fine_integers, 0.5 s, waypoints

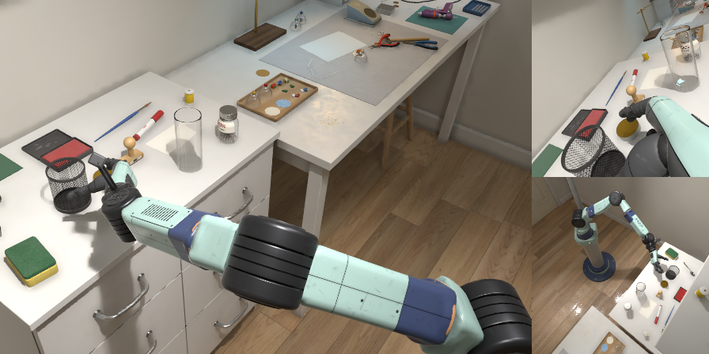R 530 626 901, 51 73 -45, 82 -57 0, 96, tips 15 -12 123, 23 104 125, 7 106 126, -10 41 66, -21 39 60. Camera -394 440 1662, 75 -15 -64, -16 -99 5
52959,62589,90128,-20685,-10746,-12689,9600,1478,-1192,12309,2329,10390,12493,667,10614,12558,-1001,4052,6585,-2108,3879,5970

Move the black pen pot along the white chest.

57022,67979,86804,-20696,-10714,-12717,9576,1479,-1192,12324,2336,10579,12470,661,10633,12555,-1003,4058,6591,-2089,3872,5968
